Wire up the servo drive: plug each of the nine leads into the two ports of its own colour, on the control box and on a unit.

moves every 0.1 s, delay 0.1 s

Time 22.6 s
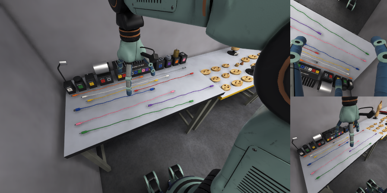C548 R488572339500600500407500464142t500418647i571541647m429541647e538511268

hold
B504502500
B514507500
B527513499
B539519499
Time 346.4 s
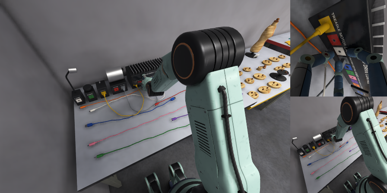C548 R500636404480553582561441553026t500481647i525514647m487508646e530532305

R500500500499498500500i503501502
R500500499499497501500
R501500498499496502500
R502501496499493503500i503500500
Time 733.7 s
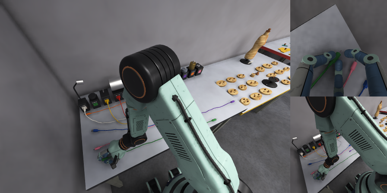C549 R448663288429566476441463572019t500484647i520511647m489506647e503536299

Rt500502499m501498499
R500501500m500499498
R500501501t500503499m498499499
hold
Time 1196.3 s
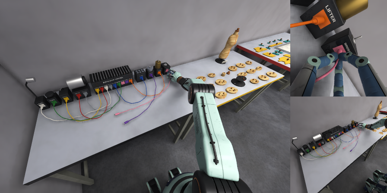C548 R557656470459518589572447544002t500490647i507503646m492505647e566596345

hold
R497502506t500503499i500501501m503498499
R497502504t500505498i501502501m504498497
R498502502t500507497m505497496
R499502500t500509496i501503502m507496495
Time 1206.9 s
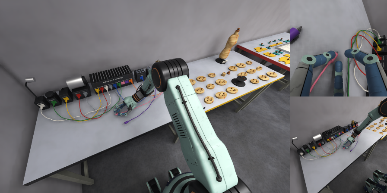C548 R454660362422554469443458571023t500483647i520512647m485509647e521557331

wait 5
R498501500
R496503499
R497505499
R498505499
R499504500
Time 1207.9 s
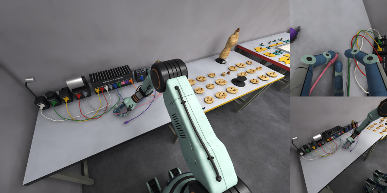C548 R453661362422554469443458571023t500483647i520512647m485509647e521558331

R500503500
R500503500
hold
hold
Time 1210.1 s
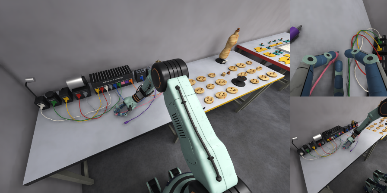C548 R454661362422554469443458571020t500485647i520512647m487508647e521558331

R500500500
hold
Rt500496500m497501500
hold
Rt500497500
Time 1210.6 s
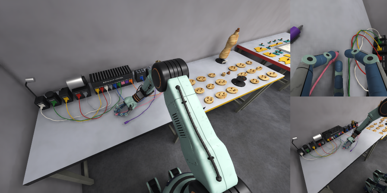C548 R455660362422554469443458571022t500483647i520512647m486508647e522558331

hold
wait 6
R498501499
R496502499
R496503499
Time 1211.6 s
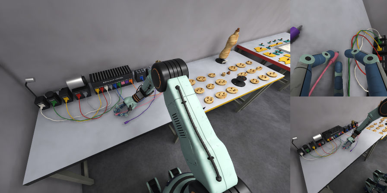C548 R454661362422554469443458571025t500481647i520512647m484509647e521558331

R497504499
R499504499
R500503500
hold
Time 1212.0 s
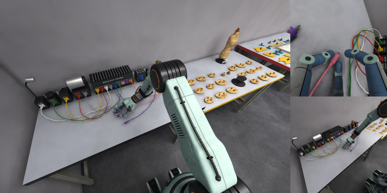C548 R453662362422554469443458571025t500481647i520512647m484509647e520559331

hold
hold
Rt500506500m504498500
hold
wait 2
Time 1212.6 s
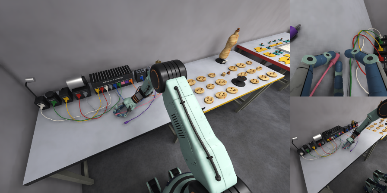C548 R453662362422554469443458571020t500485647i520512647m486508647e520559331

Rm503498499
Rt500501499m504497498
Rt500502498m505496497
Rm505496497
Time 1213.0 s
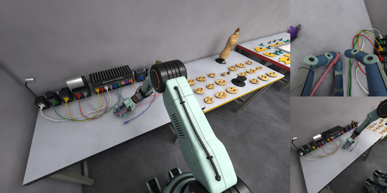C548 R453663362422554469443458571019t500486647i520512647m488507647e520559331

Rt500503498m505496497
hold
hold
R500499499
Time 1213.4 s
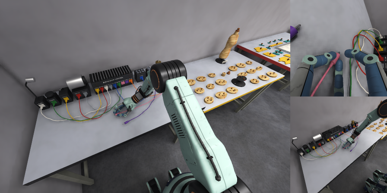C548 R453663362422554469443458571018t500486646i520512647m490507646e520559331

R500498499
R500497500
R500496501
R500497501
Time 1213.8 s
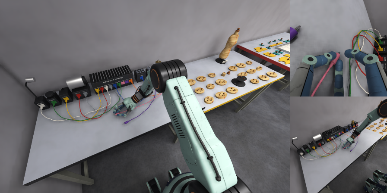C548 R453662362422554469443458571018t500486646i520512647m490507646e520559331

R500498500
hold
hold
hold
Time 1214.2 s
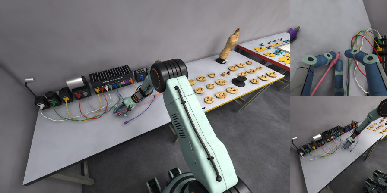C548 R453661362422554469443458571018t500486646i520512647m490507646e521558331

R501499500500501500500
R502499500500502500500
R506499502500505500500
R510499503500508500500
R513498503500510500500
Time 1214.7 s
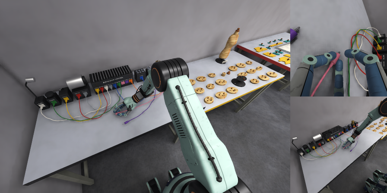C548 R454660362421554472446458573018t500486646i520512647m490507646e522557331

R515497504500511500500
R515498504500512500500
R514499504501513500500
R513500505500512500500
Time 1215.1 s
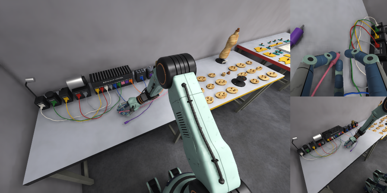C548 R460659364417554486459458581018t500486646i520512647m490507646e525552329

R513500505500512500500
R514500505500513499500
R513500504500512500500
R512500504500512500500
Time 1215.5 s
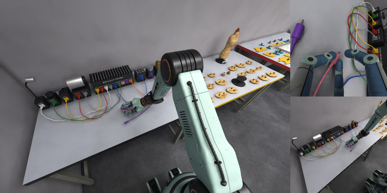C548 R466660367416555502475458587017t500486646i520512647m490507646e528548327

R512500504500513500500
R512499503500513500500
R512499503500512500500
R512500503500512500500
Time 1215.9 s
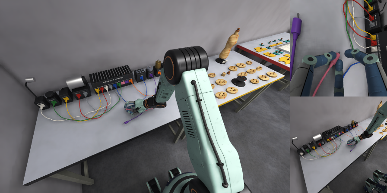C548 R472659369418554518492458590017t500486646i520512647m490507646e530545326

R511501503500512500500
R510501503500512500500
R510500503500512500500
R510499505500513500500
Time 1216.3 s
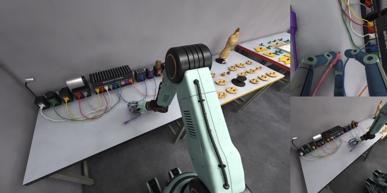C548 R477660371423554532509458590017t500486646i520512647m490507646e531543325

R509499506500513499500
R509500506500512499500
R509500507501512500500
R509501508501513500500
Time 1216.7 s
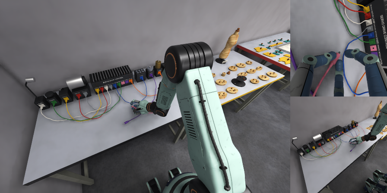C548 R481659374430555546525458587017t500486646i520512647m490507646e530541323

R509501509500513500500
R509501511500512500500
R509500513500512500500
R507499515500512500500
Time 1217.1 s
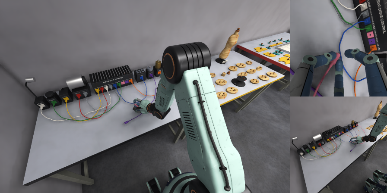C548 R486660378440554559541458581017t500486646i520512647m490507646e528541322

R505499516500511500500
R501499516500509500500
R499499516500506500500
R498500514
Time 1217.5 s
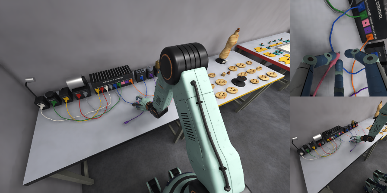C548 R488659385450554567554458573017t500486646i520512647m490507646e526541322

R498500510500502499500
R498500506
R498500503501501500500
hold
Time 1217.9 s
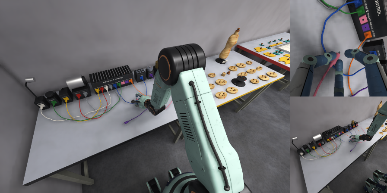C548 R487659390453555569556458571017t500486646i520512647m490507646e525542322

hold
hold
R500501500
R500502500
R500503501499500500500
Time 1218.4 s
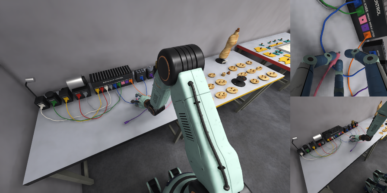C548 R487660390453554570556458571017t500486646i520512647m490507646e525542323

R500503501
R499503500
R499503500
R499502500500501500500
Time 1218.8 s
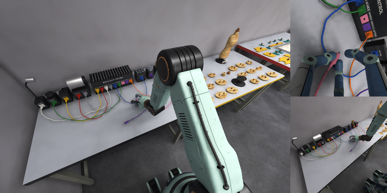C548 R487661391453555569556458571017t500486646i520512647m490507646e524543323

hold
hold
hold
R501501500
R501502499
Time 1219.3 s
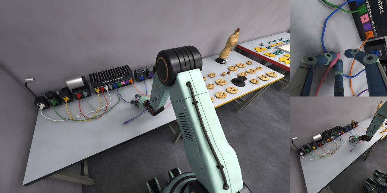C548 R487661391454555570557458571017t500486646i520512647m490507646e524544323

hold
hold
hold
Rt500491500m492505499
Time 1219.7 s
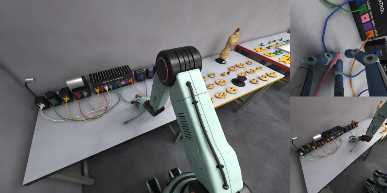C548 R487662390454555570557458571017t500486646i520512647m490507646e524544324

Rt500486499
Rm492505499
Rt500496501m493503501
Rt500502502m497500502
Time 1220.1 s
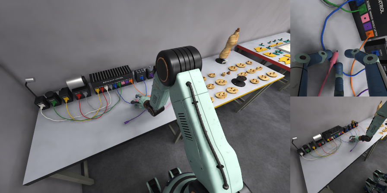C548 R487662390454555570557458571030t500475645i520512647m483511644e524544324

Rt500503502m499499502
Rt500503501m501499501
hold
hold
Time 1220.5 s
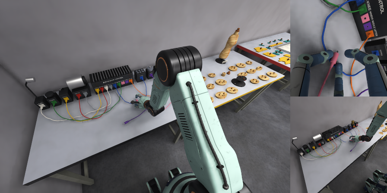C548 R487662390454555570557458571029t500478647i520512647m481511646e524544324

hold
hold
R501500500500499500500
R501499500
R502497500500498500500
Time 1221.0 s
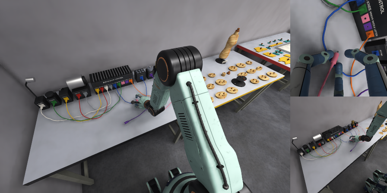C548 R487662390453555569557458571028t500479647i520512647m481511646e524544324

R503496498500496500500
R505496495500494500500
R506497494500493500500
R506499494500493500500
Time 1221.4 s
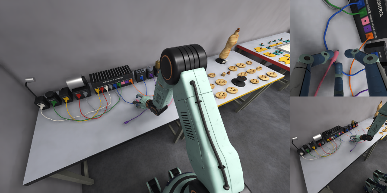C548 R489660389449555566551458575028t500479647i520512647m481511646e527543323

R506500494500494501500
R505500494500496501500
R504501496500497500500
R502501498
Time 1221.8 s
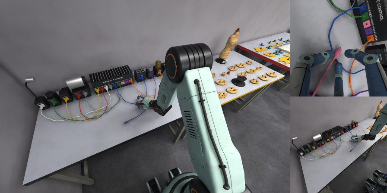C548 R491660386443554562546459579028t500479647i520512647m481511646e530542324

R502501499500499500500
R501501500500499500500
hold
hold
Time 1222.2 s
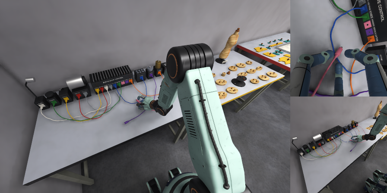C548 R492661386442554561544458579028t500479647i520512647m481511646e531543325

hold
Rt500507500i496498499m507496500
hold
Ri497498500
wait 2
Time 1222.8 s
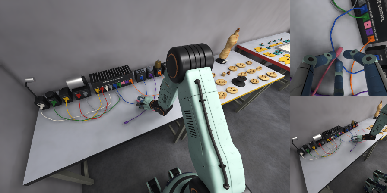C548 R492661386442554561544458579017t500486647i517510646m487508647e531543325

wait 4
R500502500
R499504501
R499505502
R500505502
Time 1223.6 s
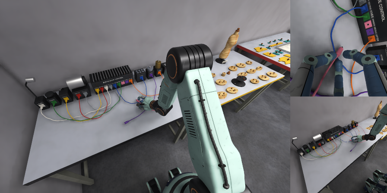C548 R492661386442554561544458579015t500486647i517510647m488507646e531543325

R500504501
hold
R500500500
hold
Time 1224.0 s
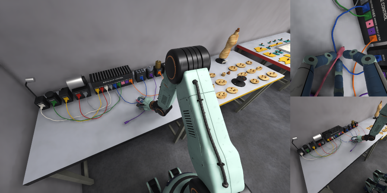C548 R491663386442554561544458579015t500486647i517510647m488507646e531545326

hold
hold
R500501501
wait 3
Rt500506500i490494500m505497500
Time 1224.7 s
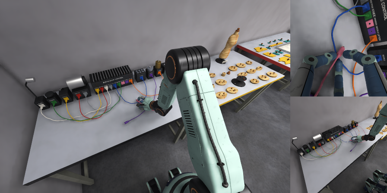C548 R491663387442554561544458579015t500486647i517510647m488507646e531545326

hold
hold
Rt500503499m503498500
Rt500504498m504496499
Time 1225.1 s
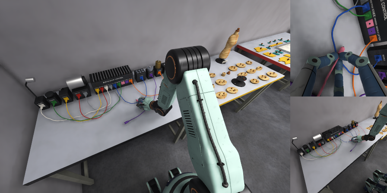C548 R491663387442554561544458579004t500490647i508505647m491506647e531545326

Rt500506497i498499498m506495498
Rt500507497i497498497m507494497
Rt500509496i496498497m508494496
Rt500510495m508493494
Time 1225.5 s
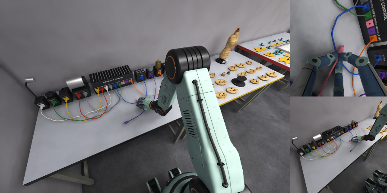C548 R491663387442554561544458579002t500491647i506504646m492505648e531545326

Rt500511494i499499500m508493493
Rt500511493i499500501
hold
hold
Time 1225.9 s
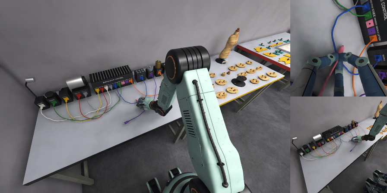C548 R491663387442554561544458579000t500492646i506504646m493506647e531545326

R500499500t500500501i501500500m501497500
R500497500i502500501m501496501
R500494499i503500501m502494500
R500492499501501501500t500502499i502500500m504493498
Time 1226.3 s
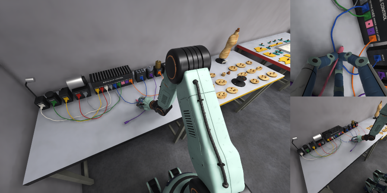C548 R491662387442554561544458579003t500490648i507504647m491505648e531545326

R499490501504503503500t500505497i500500499m505493496
R498489501505504504500t500507495m506493494
R498491501505504504500
R498493501504503504500
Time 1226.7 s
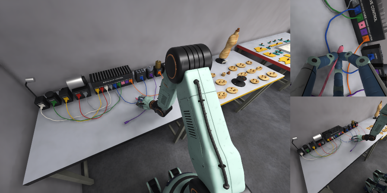C548 R491658387443549566550456575003t500490647i508504646m492504647e531543325

R499495500503502503500
R499497500t500503500i499500501m501500500
Rt500505500m502500500
Rt500507499i499500500m503499499
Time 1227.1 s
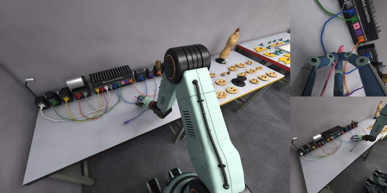C548 R490656387443544569553455572003t500490647i508504647m492505647e530543325

Rt500507498m505497498
Rt500507497m506494496
R500499500t500506496i499499499m507491495
R499498502501501500500
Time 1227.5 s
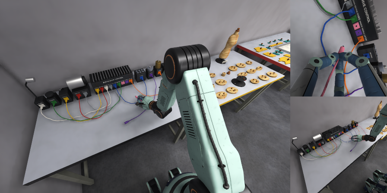C548 R490656387443544569553455572002t500493648i507505647m492507648e530543325

R497498505
R493498509501502501500
R490497513501503501500
R486495516502504500500
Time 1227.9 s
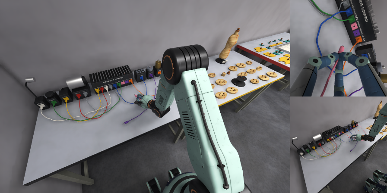C548 R488655390444543571555455570002t500492647i507504646m492506647e529544325

R483495518503505500500
R482496519503505501500
R482496520503505501500
R482497519503506501500
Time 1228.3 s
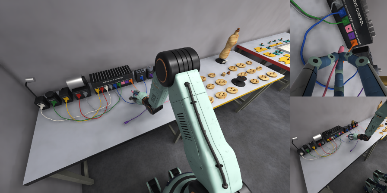C548 R481653399449539577560453564002t500492647i507504646m492506647e523545324

R481498518503507501500
R479498518504508500500
R478497517504508500500
R476499514504508501500
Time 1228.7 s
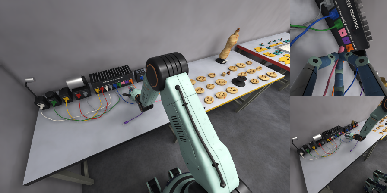C548 R472651407457535583567450555002t500492647i507504646m492506647e517549324

R475501512504508501500
R477505512503506501500
R481507513502504501500
R487506513
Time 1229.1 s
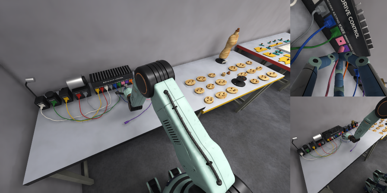C548 R463653413465530589573449546002t500492647i507504646m492506647e508556324

R492504512501501500500
R496503509
R497502506
hold
